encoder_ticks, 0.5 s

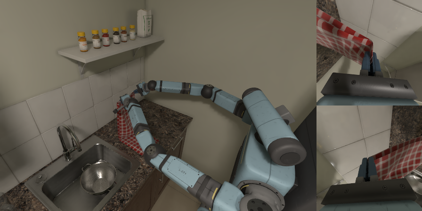R joints 90 25 -90 53 57 -40 -50, 947 -267 1280, 84 5 -54, -54 -3 -84, 3. L joints 81 -8 -66 34 37 -30 -51, 930 -92 1285, 85 -38 -36, 39 2 92, 3. Torso joints 460. Camera 200 655 1921, 42 -72 -54, -84 -53 6
3068,2333,1029,2651,2691,1596,1482,3,2966,1958,1293,2433,2468,1707,1473,3,460

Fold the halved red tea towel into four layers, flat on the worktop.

3028,2278,1044,2530,2717,1712,1395,0,2944,1928,1283,2364,2295,1801,1596,0,460
